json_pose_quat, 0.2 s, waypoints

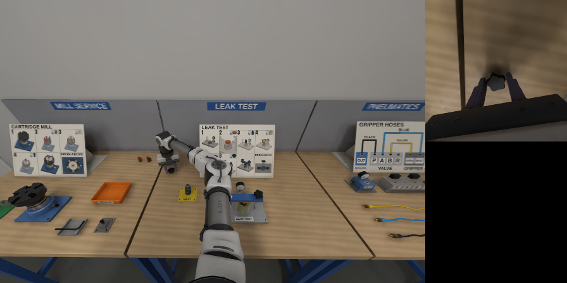R 851 245 12, 1 1 -100, 35 -94 -1, 40. Base. Head 0 34. Camera 258 0 624, 82 0 -57, 0 -100 0
{"arm": {"position": [0.851, 0.245, 0.012], "rotation": [0.006, -0.984, -0.179, -0.004], "gripper": 0.040}, "base": [0.000, 0.000, 0.000], "head": [0.000, 0.602]}

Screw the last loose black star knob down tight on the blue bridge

{"arm": {"position": [0.852, 0.244, 0.013], "gripper": 0.000}}
